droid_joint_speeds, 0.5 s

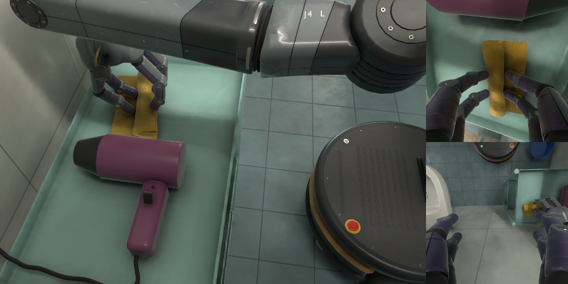R joints 109 13 -94 66 107 -98 -37, 730 -11 1101, 0 0 -100, 0 100 0, 151, tips 22 -87 176, 22 87 176, -22 87 176, -22 -87 176. L joints 73 23 -61 36 -114 102 17, 750 229 829, -21 -3 -98, 97 13 -22, 30, tips 23 25 176, 22 -25 176, -22 -24 176, -22 25 176. Torso joints 571. Camera 538 698 1356, 9 -58 -81, -99 -15 -1

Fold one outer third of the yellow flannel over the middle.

[0.00, 0.01, 0.00, 0.01, 0.00, 0.00, 0.00, 0.00, 0.000, 0.000, 0.000, 0.000, 0.000, 0.000, 0.000, 0.000, 0.000, 0.000, 0.000, 0.000, -0.07, 0.15, 0.01, 0.32, 0.02, -0.04, 0.14, 0.79, -0.002, -0.002, 0.000, 0.000, 0.000, 0.000, 0.000, 0.000, 0.000, 0.000, 0.000, 0.000, 0.000]
